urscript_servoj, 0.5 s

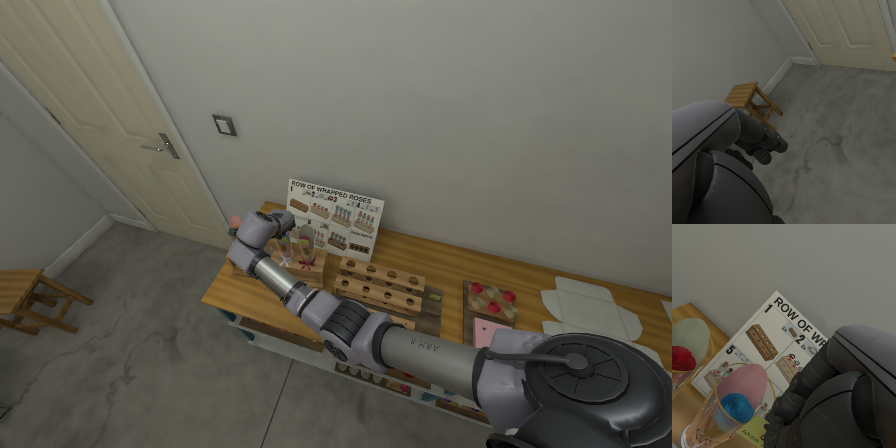R joints 41 -7 53 -42 -76 64, 671 -297 345, 2 -6 -100, 55 -83 7, 0, tips 15 39 125, 21 50 126, 5 50 125, -11 41 62, -27 39 56. L joints 0 22 116 18 -78 10, 476 359 333, 0 0 -100, -100 0 0, 96, tips 15 12 123, 26 -105 124, 5 -106 125, -16 -106 122, -40 -102 103. Torso joints 677. Base. Head -48 52. Camera 210 -56 1024, 41 -46 -79, -74 -67 0
servoj([0.7142, -0.1226, 0.9331, -0.7300, -1.3208, 1.1109]) # right
rq_move(255) # right
set_thumb([0.015, 0.039, 0.125]) # right
set_index([0.021, 0.050, 0.126]) # right
set_middle([0.005, 0.050, 0.125]) # right
set_ring([-0.011, 0.041, 0.062]) # right
set_little([-0.027, 0.039, 0.056]) # right
servoj([0.0069, 0.3833, 2.0197, 0.3115, -1.3546, 0.1668]) # left
rq_move(0) # left
set_thumb([0.015, 0.012, 0.123]) # left
set_index([0.026, -0.105, 0.124]) # left
set_middle([0.005, -0.106, 0.125]) # left
set_ring([-0.016, -0.106, 0.122]) # left
set_little([-0.040, -0.102, 0.103]) # left
set_torso([0.677])
set_base([0.000, 0.000, 0.0000])
set_head([-0.8392, 0.9084])

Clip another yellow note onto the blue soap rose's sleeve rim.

servoj([0.8173, -0.1169, 0.7180, -0.7420, -1.2351, 1.1962]) # right
set_thumb([0.015, 0.044, 0.123]) # right
set_index([0.021, 0.046, 0.124]) # right
set_middle([0.005, 0.048, 0.124]) # right
set_little([-0.027, 0.038, 0.057]) # right
servoj([0.0067, 0.3845, 2.0199, 0.3133, -1.3550, 0.1676]) # left
